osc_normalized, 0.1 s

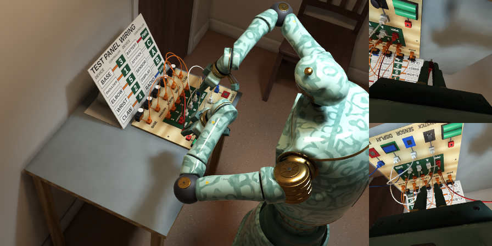R 527 -151 211, 43 0 -90, 1 100 1, 19. L 502 54 175, 59 1 -81, 0 100 1, 11. Base. Camera 181 1046 1433, 21 -62 -76, -91 -41 9

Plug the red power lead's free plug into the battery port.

[0.001, -0.118, 0.055, 0.000, 0.000, 0.000, 0.66, -0.012, -0.138, -0.031, 0.000, 0.000, 0.000, 1.00, 0.000, 0.000, 0.000]
